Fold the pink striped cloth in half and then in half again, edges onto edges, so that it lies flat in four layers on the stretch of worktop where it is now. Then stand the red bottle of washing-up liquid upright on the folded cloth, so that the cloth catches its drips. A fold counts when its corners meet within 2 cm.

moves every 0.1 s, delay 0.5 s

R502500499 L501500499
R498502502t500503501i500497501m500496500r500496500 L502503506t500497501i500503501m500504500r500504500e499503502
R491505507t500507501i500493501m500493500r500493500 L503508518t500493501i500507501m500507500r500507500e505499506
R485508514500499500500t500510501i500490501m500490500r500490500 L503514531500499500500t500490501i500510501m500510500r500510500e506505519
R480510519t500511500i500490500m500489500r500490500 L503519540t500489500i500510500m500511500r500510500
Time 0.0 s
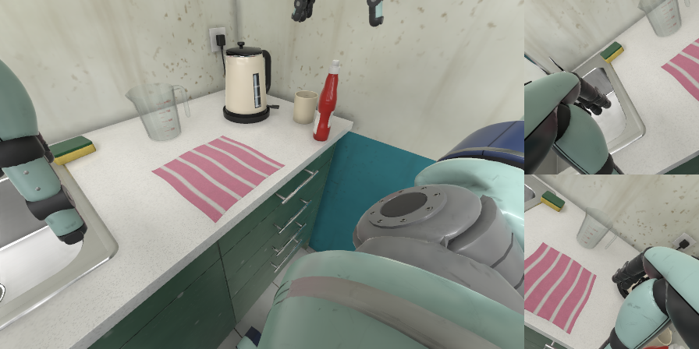C540 R524506343500600500426500567096t515488623i521606624m504606625r487607622e603514315 L454531280499600500575501434096t515512623i521394624m504394625r487393622e407484217

R476513522t500510500i500490500m500489500r500489500 L503522546t500490500i500510500m500511500r500511500
R475513522500499501500i500490500m500490500r500490500 L503523548501499500500i500510500m500510500r500510500
R474515523t500512501m500496500r500494500 L503523546t500488500m500504500
R472519525500499501500t500502500i500501500r500499500 L503524545t500498500i500499500r500501500
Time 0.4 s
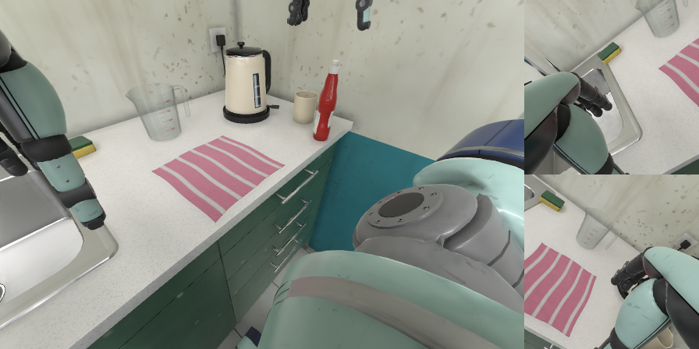C540 R520507345500600500425500567092t515493624i521600626m504601625r488601622e602513316 L454534286499600500575500434092t515507624i521400626m504399625r487399622e409483218

R471526525t500502500i500499500m500498500r500499500 L502525543501499499500t500498500i500501500m500502500r500501500
R472533524501499500500t500510499i500492499m500495499 L502527540r500501500
R477540520t501525497i500484499m500491499 L501529535e504537529
R483545515500499501500t500499500i500501500m500499500r500499500 L500529528e498544527
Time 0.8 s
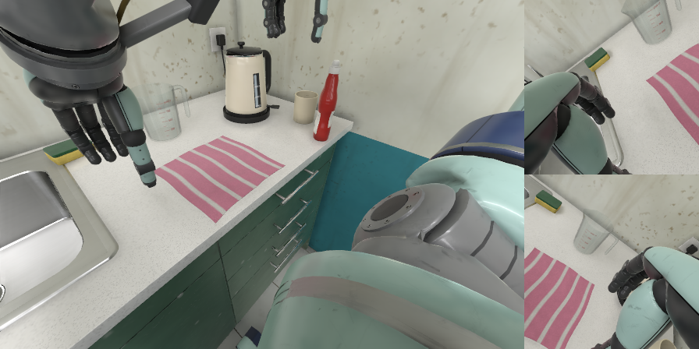C540 R509513355500600500425500566068t515504624i521587626m504588625r488588622e598509319 L455544306499600499576500435068t515496624i521413626m504412625r488412622e415488231

R488548511m500503501 L500526520e497538520
R493549508 L500523514e497531514
R495551505m500502500 L499520509e496531512
R496550504t500498500 L500518507e496527509
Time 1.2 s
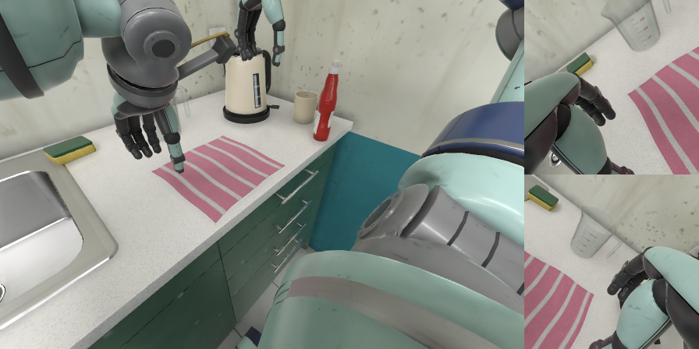C540 R496526367501600500424501565054t515513624i521581625m504584625r488587622e591505324 L456556325500600499577500436063t515492624i521415626m504414625r488413622e421497245

R497550504 L499517507
R498550505t500499500 L499516507e498521506
R499543504e486499510 L500513505e498522506
R500533502e485494508 L500510504e498520505
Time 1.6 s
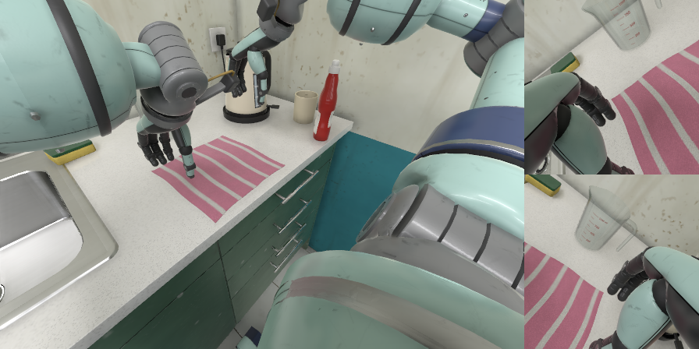C540 R490548372501600500423501564060t515510625i521585625m504585625r488586622e589512330 L455568333500600499577500436062t515492624i521415626m504415625r488414622e421511254

R502520500e487492507 L500506502e498515503
hold
hold
hold
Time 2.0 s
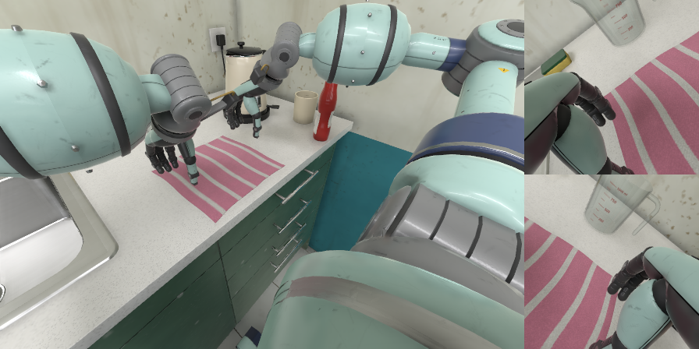C540 R487570375501600500423501564061t515509625i521585625m504586625r488586622e588520334 L455575337500600500577500436062t515492624i521415626m504415625r488414622e421519257

hold
hold
L501499498
R506498499 L502498498
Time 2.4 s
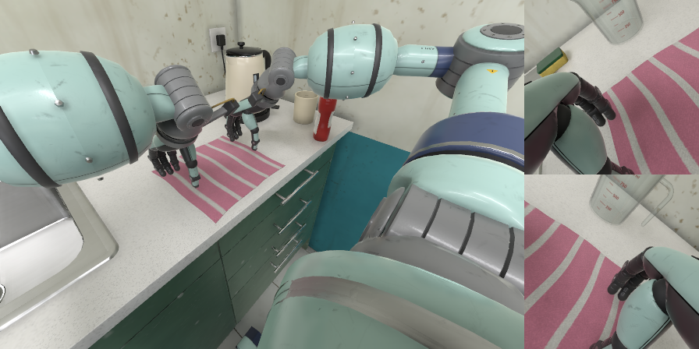C540 R486578376500600500423500564062t515508625i521585625m504586625r488586622e587521336 L454578338500600500577500436062t515492624i521415626m504415625r488414622e421524258

L502498498
hold
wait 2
R506502499 L501503500
R508506501 L501508503
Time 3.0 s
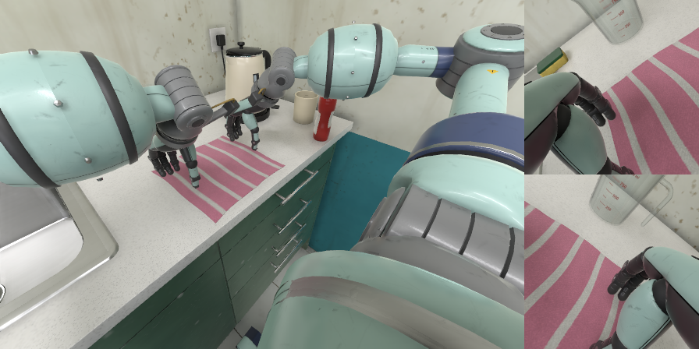C540 R486578376500600500423500564062t515508625i521585625m504586625r488586622e587521336 L454578338500600500577500436062t515492624i521415626m504415625r488414622e421524258

R509511503 L501514505
R510514504500501500500 L501517506500499500500
R509514502 L501517504
R507511500 L501514501
R507508498 L501510499
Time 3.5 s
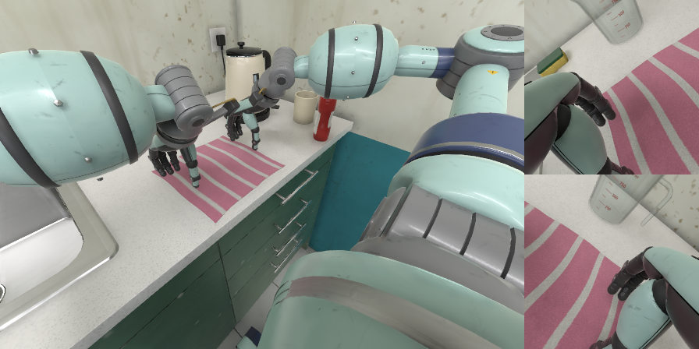C540 R487578376501600500423500564062t515508625i521585625m504586625r488586622e587522336 L455578338500600500577500436062t515492624i521415626m504415625r488414622e421524258

R507505497 L501507498
R507506498 Li500499500
L501506499499500499500
L501505499
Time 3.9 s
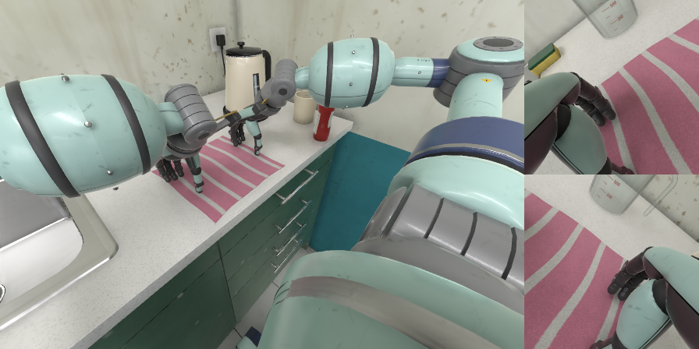C540 R488584378501600500424501564062t515508625i521585625m504586625r488586622e588525336 L455585340500600500577500436062t515492624i521415626m504415625r488414622e422529260

Rm500500501
R507505498m500500501 Lt499501500
hold
Lm499500501
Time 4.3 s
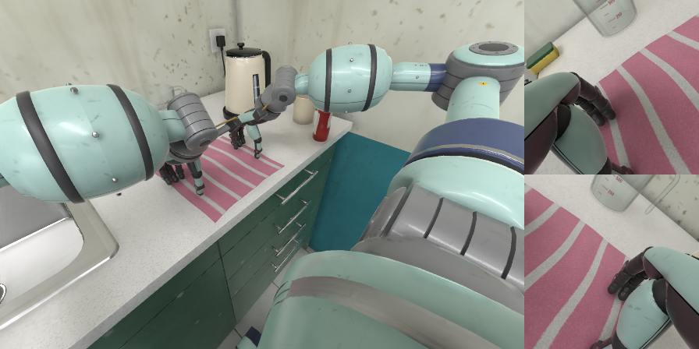C540 R488586379500600501424499564062t515508625i521585625m504586625r488586622e587527337 L454587341499600501577501436062t516491624i521415625m504414625r488414622e422530261

Rm500500501
Lt499500500
Rt500503500i500496500m500496501r500496500 Lt499496500i500504500m500504501r500504500
Rt500505500i500495500m500495500r500495500 Lt500495500i500505500m500505501r500505500
Ri500495500r500495500 Lr500505500
Ri500495500m500495500r500495500 Lt500495500i500505500m500505500r500505500
Rt500505500i500495500m500495500r500495500 Li500505500m500505500r500505500
Ri500495500r500495500 Lt500495500i500505500m500505500r500505500
Rt500505500i500495500m500496500r500495500 L501504499i500505500m500504500r500505500
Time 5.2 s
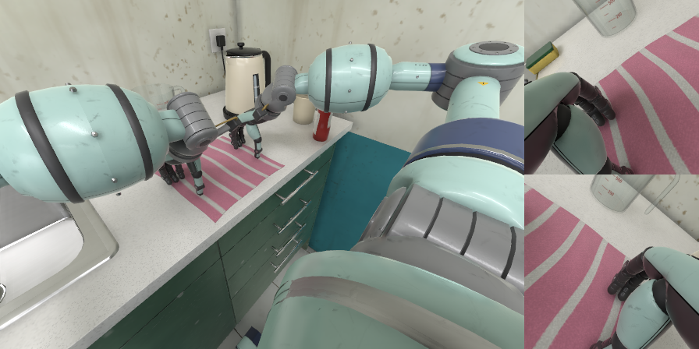C540 R488586378500600501424499564061t515508624i521584625m504585625r488585622e588527337 L454586341500600501577501436061t515491624i521415625m504415625r488415622e422530261

Rt500505500i500495500m500496500r500495500 Lt500495500i500505500m500504500r500505500
Ri500495500m500496500r500495500 L501505500t500496500i500505500m500504500r500505500
Rt501505500i500495500m500496500r500495500 Lt500495500i500505500m500504501r500505500
Rt501505500i500495500m500496500r500495500 L502505499i500505500m500504501r500505500
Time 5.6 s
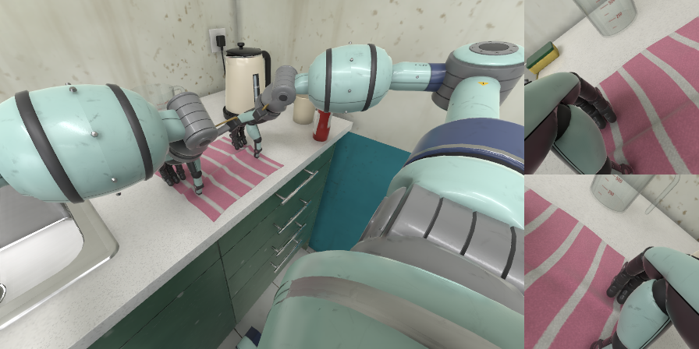C540 R488586378500600501424499564053t515511624i521580625m504579625r488578622e588527337 L454586341499600501577501436053t515488624i521420625m504420625r488421622e422530261

Rt500505500i500495500m500496500r500495500 Lt500495500i500505500m500504500r500505500
Rt500505500i500495500m500496500r500495500 Lt500495500i500505500m500505500r500505500
Rt500506500i500495500m500496500r500495500 Lt500495500i500505500m500504500r500505500
Rt500506500i500496500m500496500r500495500 Lt500495500i500505500m500504500r500505500
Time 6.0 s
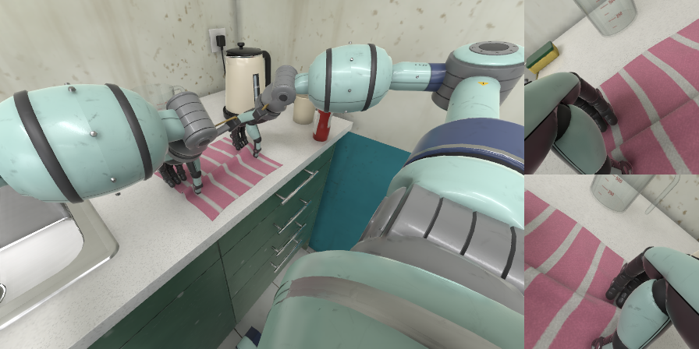C540 R488586378500600501424500564046t514514624i521576625m504575625r488572622e588527337 L454586341500600501577501436045t515484624i521424625m504425625r488428622e422530261

Rt500506500i500496500m500496500r500495500 Lt500495500i500505500m500504500r500505500
Rt500507499i500496500m500496500r500495500 Lt500494500i500505500m500504500r500505500
Rt500508499i500496500m500496500r500495500 Lt500494500i500505500m500504501r500505500
Ri500496500m500496500r500495500 L500504500t500493499i500505500m500504500r500505500
